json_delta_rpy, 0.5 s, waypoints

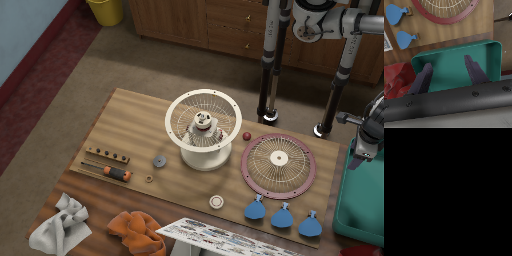R 654 229 228, 1 -12 -99, -100 -5 0, 62. Base. Camera 1351 94 1297, -49 -27 -83, -37 93 -8

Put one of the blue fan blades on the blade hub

{"arm": {"position": {"x": 61.5, "y": -107.2, "z": -56.0}, "rotation": {"roll": 5.0, "pitch": 0.2, "yaw": 40.7}, "grip": 0.51}, "base": {"forward": 0.0, "left": -0.2, "turn_left": 0.0}}
